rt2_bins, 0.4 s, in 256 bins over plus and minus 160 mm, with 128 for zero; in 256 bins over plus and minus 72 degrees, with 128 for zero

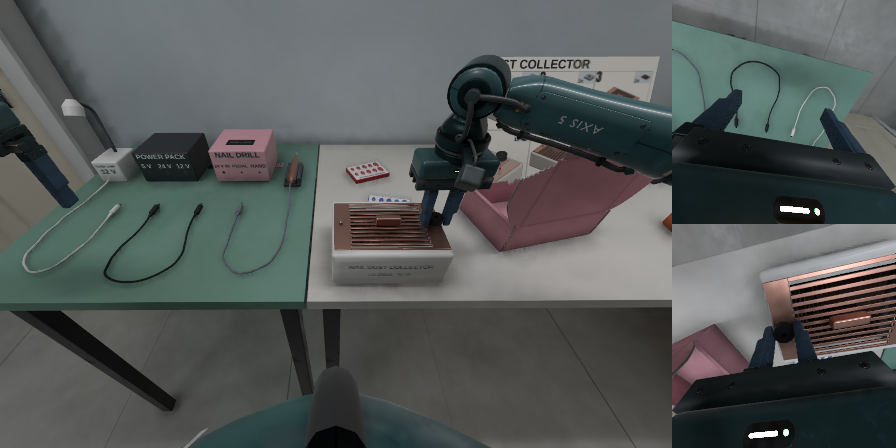R 469 -173 93, 1 0 -100, -4 100 0, 26. L 415 433 175, 0 0 -100, 0 100 0, 110. Base. Head 0 42. Camera 113 0 399, 74 0 -67, 0 -100 0

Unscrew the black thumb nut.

0 128 129 129 128 128 161 202 128 128 128 128 128 128 0 128 128 128 128 128
